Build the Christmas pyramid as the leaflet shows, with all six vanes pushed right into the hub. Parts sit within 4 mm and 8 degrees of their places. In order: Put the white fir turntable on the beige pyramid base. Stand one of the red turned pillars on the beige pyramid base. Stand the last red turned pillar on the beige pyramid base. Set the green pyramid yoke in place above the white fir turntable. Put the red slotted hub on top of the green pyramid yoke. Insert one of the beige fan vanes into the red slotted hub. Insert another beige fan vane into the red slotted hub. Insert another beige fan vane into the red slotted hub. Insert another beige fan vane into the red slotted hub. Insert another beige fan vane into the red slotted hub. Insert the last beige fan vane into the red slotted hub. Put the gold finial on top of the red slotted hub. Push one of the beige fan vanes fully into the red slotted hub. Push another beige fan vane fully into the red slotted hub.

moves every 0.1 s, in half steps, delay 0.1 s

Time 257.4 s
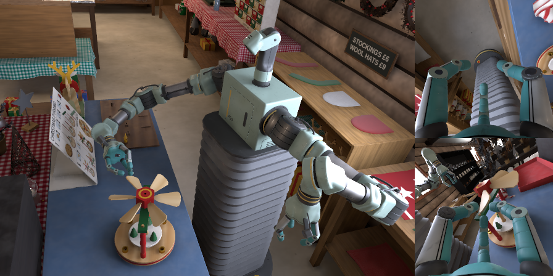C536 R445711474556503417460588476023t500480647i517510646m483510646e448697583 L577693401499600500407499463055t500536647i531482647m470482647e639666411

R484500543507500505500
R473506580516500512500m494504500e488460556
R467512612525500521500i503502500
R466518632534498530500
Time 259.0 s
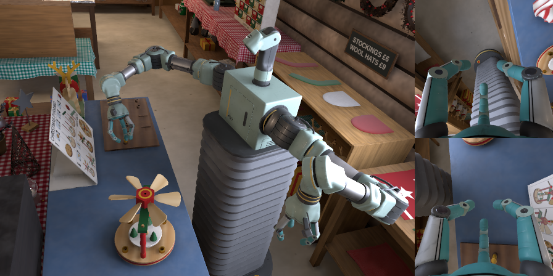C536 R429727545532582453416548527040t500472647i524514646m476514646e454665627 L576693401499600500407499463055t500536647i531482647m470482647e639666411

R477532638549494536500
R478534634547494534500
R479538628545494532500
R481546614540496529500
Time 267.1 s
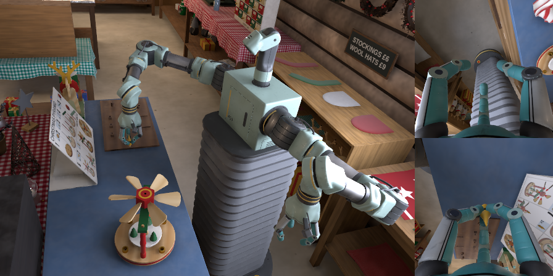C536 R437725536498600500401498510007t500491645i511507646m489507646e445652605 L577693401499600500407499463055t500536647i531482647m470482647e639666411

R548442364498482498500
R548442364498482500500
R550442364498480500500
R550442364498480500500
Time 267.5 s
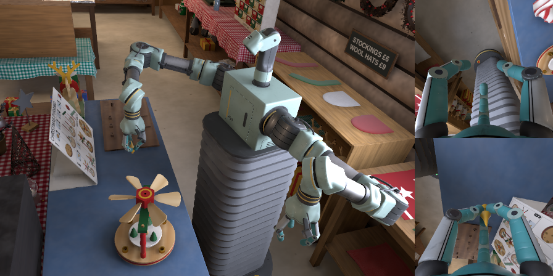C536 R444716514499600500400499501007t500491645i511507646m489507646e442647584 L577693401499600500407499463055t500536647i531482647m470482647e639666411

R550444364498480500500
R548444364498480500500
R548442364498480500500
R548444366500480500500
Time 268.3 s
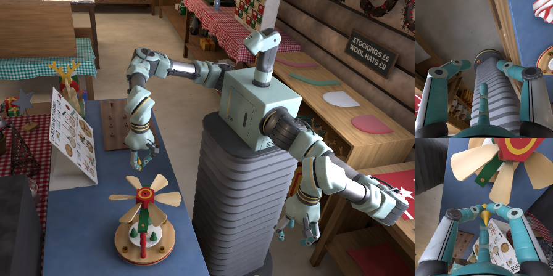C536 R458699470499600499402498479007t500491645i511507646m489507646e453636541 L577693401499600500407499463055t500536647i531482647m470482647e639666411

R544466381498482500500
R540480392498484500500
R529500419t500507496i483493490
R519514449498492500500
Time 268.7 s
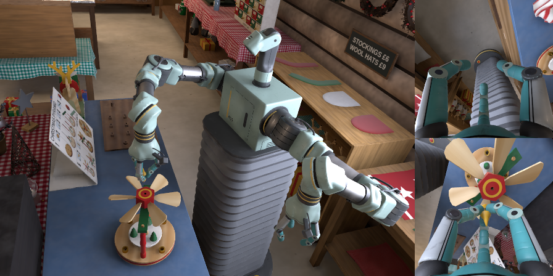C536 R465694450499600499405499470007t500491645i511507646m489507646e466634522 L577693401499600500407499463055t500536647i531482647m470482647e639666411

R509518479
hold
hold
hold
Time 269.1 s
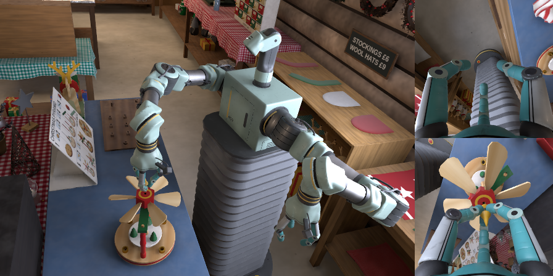C536 R467696443499600499406498466007t500491645i511507646m489507646e472637516 L577693401499600500407499463055t500536647i531482647m470482647e639666411

hold
R502498502500500502500
hold
R503498504
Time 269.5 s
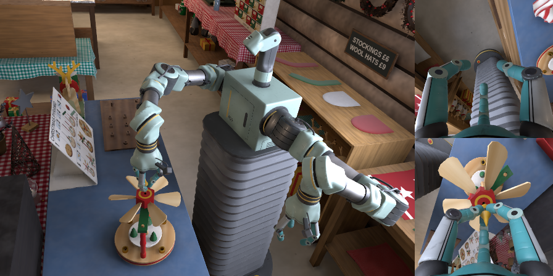C536 R467696443499600498406498466007t500491645i511507646m489507646e472637515 L577693401498600500407499463055t500536647i531482647m470482647e639666411

hold
Ri483494490m517495490
hold
hold
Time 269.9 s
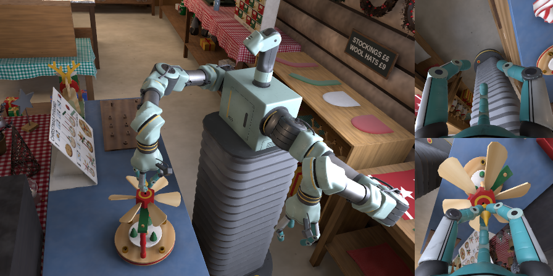C536 R467696443498600499406498466007t500491645i511507646m489507646e472637515 L577693401499600500407499463055t500536647i531482647m470482647e639666411

hold
hold
R501496506
R501496508
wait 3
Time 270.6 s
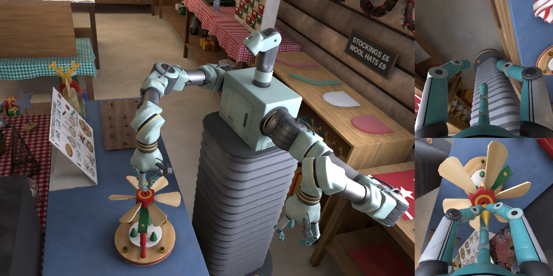C536 R467696444498600499406498466007t500491645i511507646m489507645e472636516 L577693401499600500407499463055t500536647i531482647m470482647e639666411

R503498504
hold
R503500504t500506497i482494490
R503504506502500502500
R503508508503500504500
R503510508
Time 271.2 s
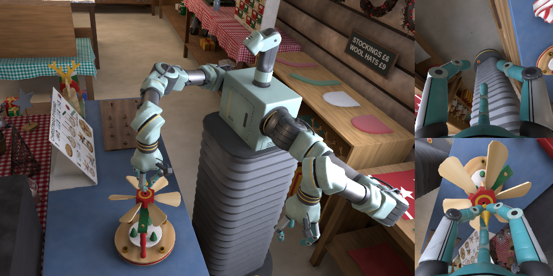C536 R467696444498600499406498466007t500491645i511507646m489507645e472637516 L577693401499600500407499463055t500536647i531482647m470482647e639666411

R503508506501500504500
hold
hold
hold
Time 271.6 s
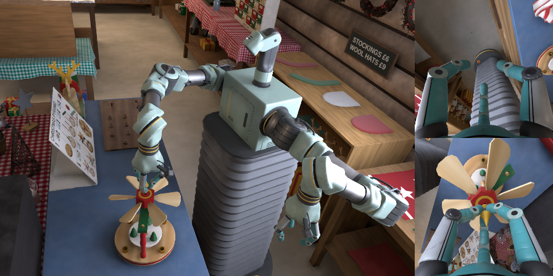C536 R467698444496600500406496466007t500491645i511507646m489507645e472637515 L577693401499600500407499463055t500536647i531482647m470482647e639666411

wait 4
R501502506
R501506506
R501512506
R501514506
R501514504
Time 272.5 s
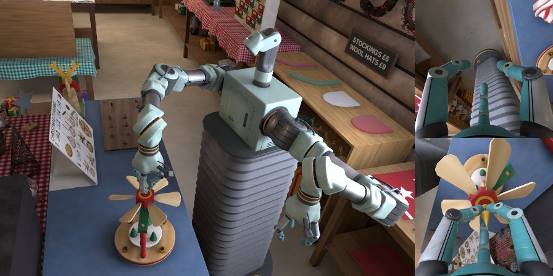C536 R467699444496600500406496466007t500491645i511507646m489507645e471638516 L577693401499600500407499463055t500536647i531482647m470482647e639666411

R501512504
R501508504
hold
hold
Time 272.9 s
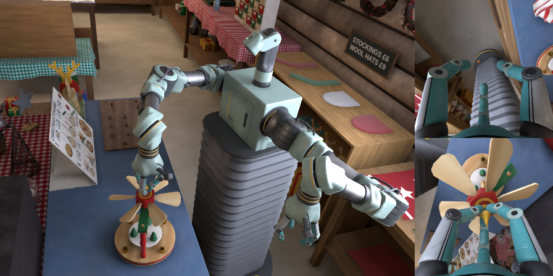C536 R467701444496600500406496466007t500491645i511507646m489507645e471639515 L577693401499600500407499463055t500536647i531482647m470482647e639666411

Rt500505498i482494489
hold
hold
hold
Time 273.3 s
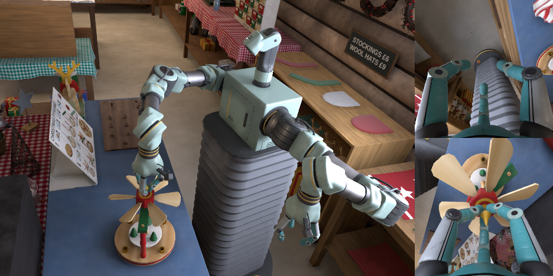C536 R467702444496600500406496466007t500491645i511507646m489507645e471639516 L577693401498600500407499463055t500536647i531482647m470482647e639666411

Rt500503499i490497496m509497496
Rt500499500i499500500m501500500
Rt500498500i501501500m499501500
Rt500497500i502501500m498501500
Rt500496500i503502500m497502500
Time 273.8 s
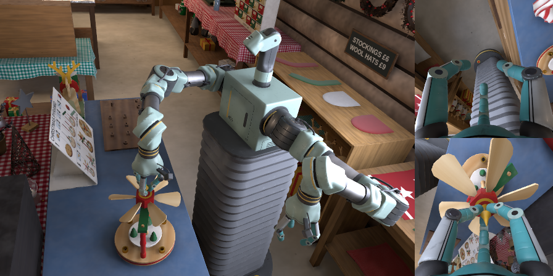C536 R467701444496600500406496466010t500490646i513507646m488508646e471639516 L577693401498600500407499463055t500536647i531482647m470482647e639666411

Rt500489500i507504500m493504500
Rt500487501i511506500m489506500
Ri507504500m493504500
Rm496502501
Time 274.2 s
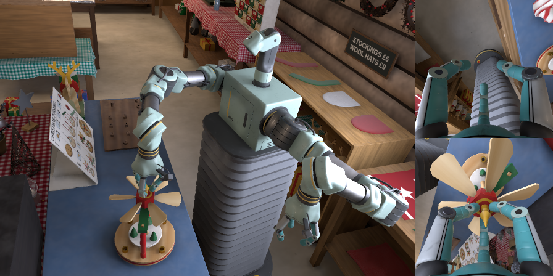C536 R467702444496600500406496466026t500480646i519511646m481511646e471639516 L576693401499600500407499463055t500536647i531482647m470482647e639666411

Rt500498500
R503490504
R503478504
R503462506
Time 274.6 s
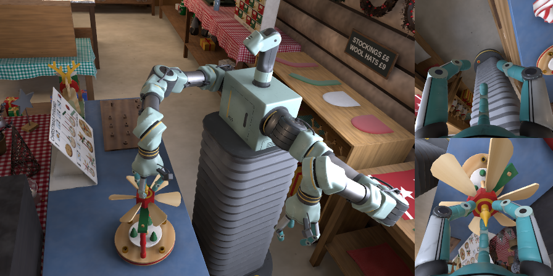C536 R467701444496600500406496466036t500475646i522513646m477513647e471639516 L577693401499600500407499463055t500536647i531482647m470482647e639666411

R505448505
R514432514
R528416524
R546410542e498444529
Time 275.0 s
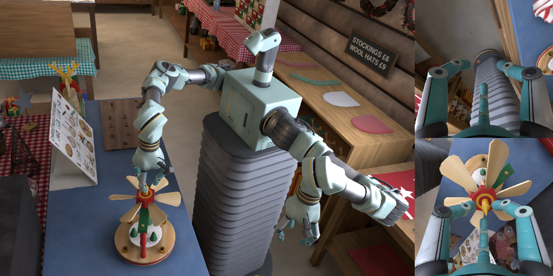C536 R468694445496600500406496466036t500474646i522513646m477513647e472635516 L577693401499600500407499463055t500536647i531482647m470482647e639666411

R560412558
R568420569
R570430569
R561444560
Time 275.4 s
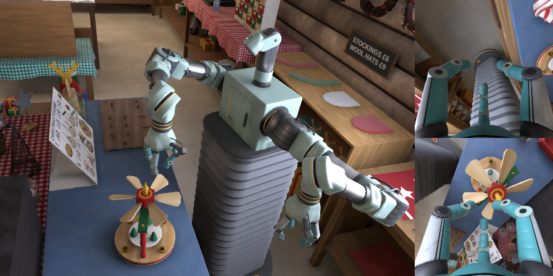C536 R477681453495600499406495466036t500474646i522513646m477513647e470625522 L577693401499600501407499463055t500536647i531482647m470482647e639666411

R547458546
R528472530
hold
hold
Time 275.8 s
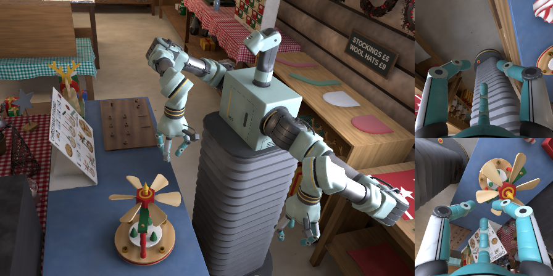C536 R484674459495600499406496466036t500474646i522513646m477513647e469619528 L577693401498600500407499463055t500536647i531482647m470482647e639666411

hold
hold
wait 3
R504512514496502501500
R503530524492506503500
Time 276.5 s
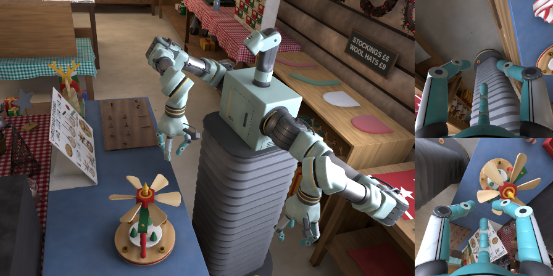C536 R484674460496600500406496466036t500474646i522513646m477513647e470619529 L577693401499600500407499463055t500536647i531482647m470482647e639666411

R504562546483512506500
R504586562475518509500
R507604578467524509500e415578572
R509612582463526507500
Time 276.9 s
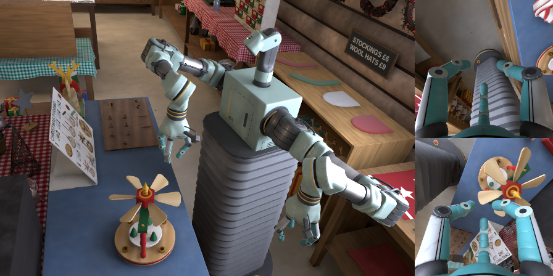C536 R484681464492600493405491471036t500474646i522513646m477513647e463623534 L577693401498600501407499463055t500536647i531482647m470482647e639666411

R511614583461526507500
R513614581460524505500
R509610567466522505500
R507600552472518502500
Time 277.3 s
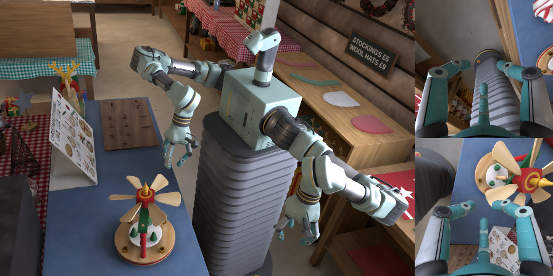C536 R485699476485596475402482487036t500474646i522513646m477513647e451636546 L576693401498600500407499463055t500536647i531482647m470482647e639666411

R502580528482512500500
R500556512
R498532502
R498514502498502500500
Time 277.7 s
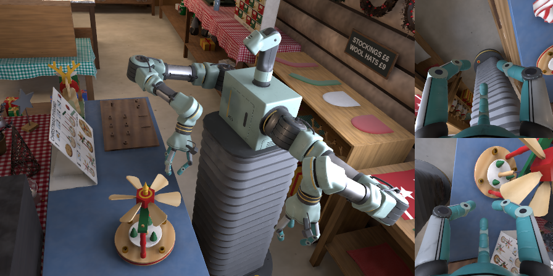C536 R486713481482592464402480498036t500474646i522513646m477513647e447647550 L577693401498600500407499463055t500536647i531482647m470482647e639666411

hold
hold
hold
hold
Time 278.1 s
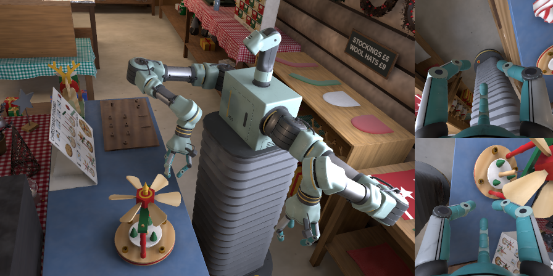C536 R485716481482591464402480499036t500474646i522513646m477513647e446649550 L577693401499600500407499463055t500536647i531482647m470482647e639666411

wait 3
R502496502
R500496500
hold
hold
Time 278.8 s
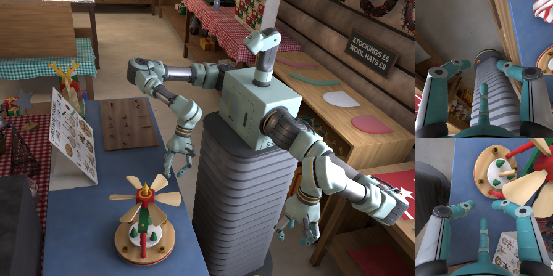C536 R485715481482591464402480499036t500474646i522513646m477513647e446649550 L577693401498600500407499463055t500536647i531482647m470482647e639666411

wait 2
R497498496500498500500
R493500491
R490500487500498502500
R490500487
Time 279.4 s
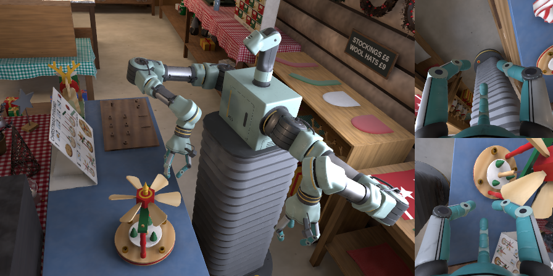C536 R485715480482591464402480498036t500474646i522513646m477513647e446649550 L577693401498600500407499463055t500536647i531482647m470482647e639666411

R492498487
R494498489
R495498491498500500500
R495498493
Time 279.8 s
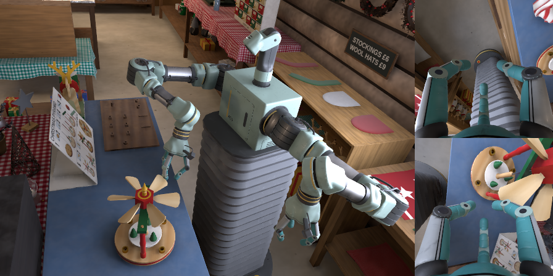C536 R483716478481591464402479498035t500474646i522513646m477513647e447649549 L577693401499600500407499463055t500536647i531482647m470482647e639666411

Ri501501501
hold
Ri503502502
R500498500i504502502
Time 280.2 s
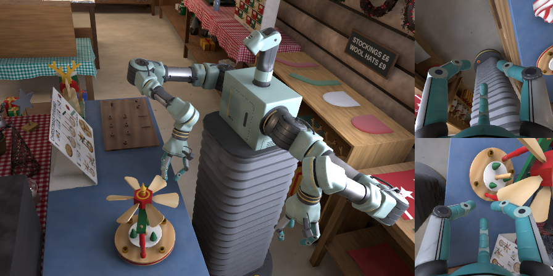C536 R483716477481591463402479498034t500474646i520512646m477513647e447649549 L577693401498600500407499463055t500536647i531482647m470482647e639666411

hold
Ri505502502
Ri506503502
hold
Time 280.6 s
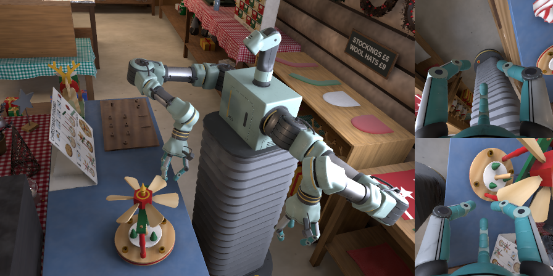C536 R483716476481591463402479498034t500474646i520512646m477513647e447649549 L577693401498600500407499463055t500536647i531482647m470482647e639666411

Ri506504502
Ri507504502
hold
hold
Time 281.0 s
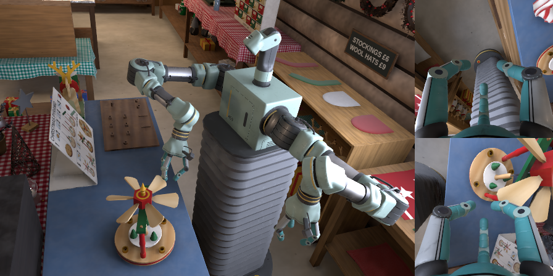C536 R483716476481591463402479498034t500474646i520512646m477513647e447649549 L577693401498600500407499463055t500536647i531482647m470482647e639666411

R500496500i508504502
R500494500
R500490500i508505502
R498488500
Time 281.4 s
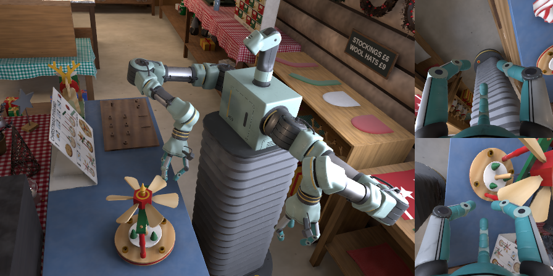C536 R483715476481591463402479498035t500474646i521512647m477513647e447649549 L577693401498600500407499463055t500536647i531482647m470482647e639666411

R498486500i507505501
R498484500
R500486500
R500488500
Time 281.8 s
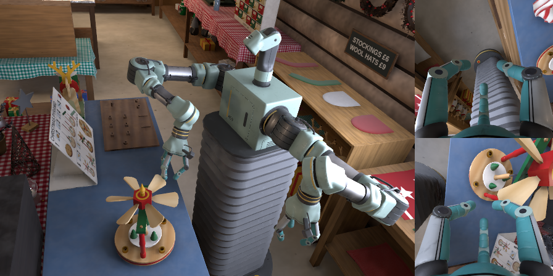C536 R482714476481591463402479498037t500474646i523514647m477513647e447648549 L577693401498600500407499463055t500536647i531482647m470482647e639666411

hold
Ri504502501
hold
hold
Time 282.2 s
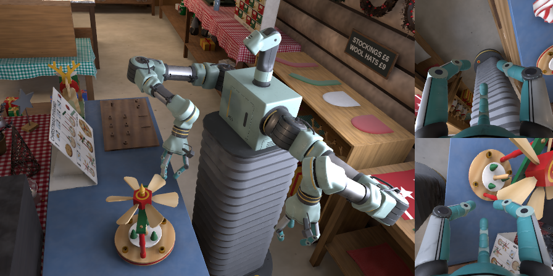C536 R483713476481591463402479498037t500474646i524514646m477513647e447647549 L577693401498600500407499463055t500536647i531482647m470482647e639666411

Ri503502502
hold
Ri502502502
hold
Ri503501501
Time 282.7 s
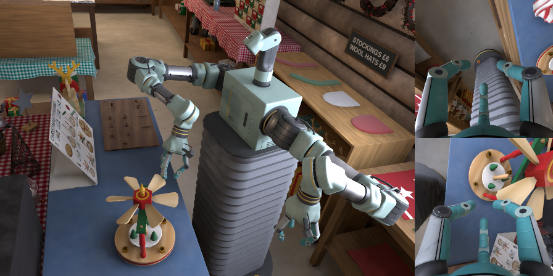C536 R482713476481591463402479498037t500474646i523514647m477513647e447647549 L577693401498600500407499463055t500536647i531482647m470482647e639666411

Ri503501501
hold
Ri502501500
hold
R500498500
hold
R500498500
hold
R501500504i502502501
R503504506
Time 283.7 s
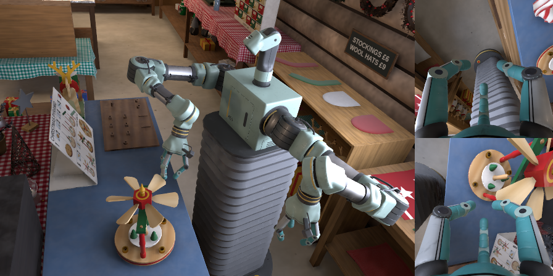C536 R482713476481591463402479498036t500474646i523513646m477513647e447647549 L577693401498600500407499463055t500536647i531482647m470482647e639666411

R503506510
R506508511
R506508513
R506508517
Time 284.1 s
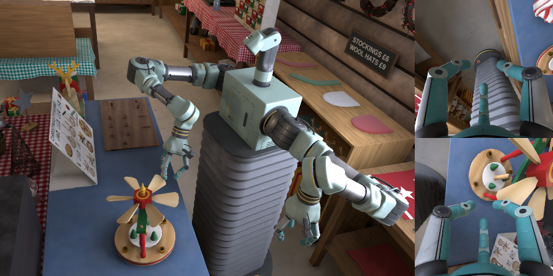C536 R483714476481591463402479498037t500474646i524514647m477513647e447648549 L577693401499600500407499463055t500536647i531482647m470482647e639666411

R507508521i500500499
R506504529500502498500i499499499
R501502534499506494500i498499499e488518528
R487498540496514486500i499499500
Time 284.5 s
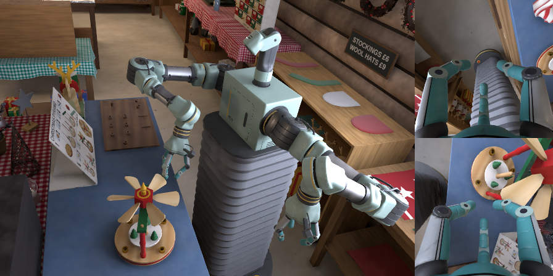C536 R484715479481591463402479498037t500474646i524514647m477513647e446649550 L577693401498600500407499463055t500536647i531482647m470482647e639666411

R465496541493524477500
R443496540489534467500
R428496534489542461500
R421498527490546457500
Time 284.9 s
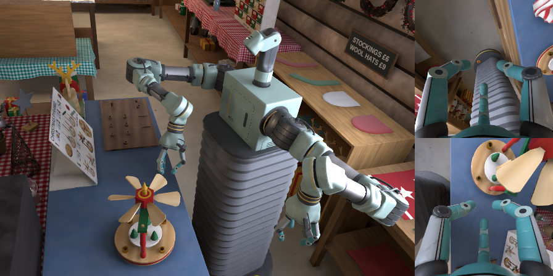C536 R478715485488592462401492511036t500474646i523513647m477513647e443653561 L577693401498600500407499463055t500536647i531482647m470482647e639666411

R418498517494546456500
R417498509496546456500
R415498501500546458500
R417498495504546457500
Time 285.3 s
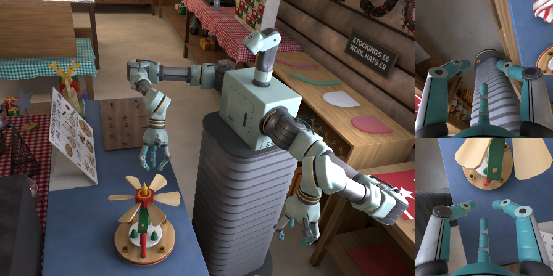C536 R466715488500592460408515535036t500474646i523513647m477513647e441661576 L577693401498600500407499463055t500536647i531482647m470482647e639666411

R418498489506546457500
R421498483508544458500
R426498476511544460500
R435500470513540464500
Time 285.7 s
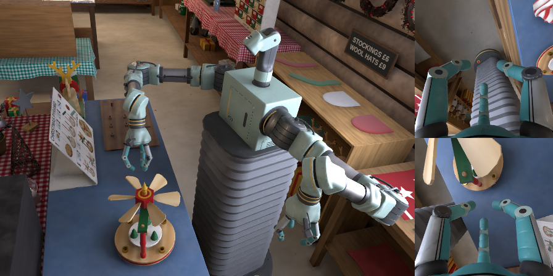C536 R453715486512592462425533557036t500474646i523513647m477513647e441666579 L577693401498600500407499463055t500536647i531482647m470482647e639666411

R447500469514536470500
R458500471513530476500
R469500478510522483500
R480500487506514487500
